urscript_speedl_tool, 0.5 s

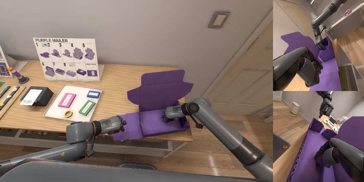R 187 666 270, -6 100 1, -99 -6 14, 0, tips 15 46 122, 24 51 125, 6 51 124, -13 52 121. L -74 605 200, 33 93 16, -84 37 -41, 0, tips 23 -43 81, 23 -47 124, 6 -44 75, -13 -40 67. Base. Camera 1505, 0 81 59, 100 0 0

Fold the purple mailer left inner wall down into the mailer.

speedl(in_tool([0.000, 0.000, 0.000, 0.00, 0.00, 0.00]), a=5) # right
rq_move(255) # right
set_thumb([0.000, 0.000, 0.000]) # right
set_index([0.000, 0.000, 0.000]) # right
set_middle([0.000, 0.000, 0.000]) # right
set_ring([0.000, 0.000, 0.000]) # right
speedl(in_tool([0.039, 0.091, -0.050, 0.12, -0.12, -0.28]), a=5) # left
rq_move(255) # left
set_thumb([0.000, 0.000, 0.000]) # left
set_index([0.000, 0.000, 0.000]) # left
set_middle([0.000, 0.000, 0.000]) # left
set_ring([0.000, 0.000, 0.000]) # left
set_base([0.000, 0.000, 0.000])
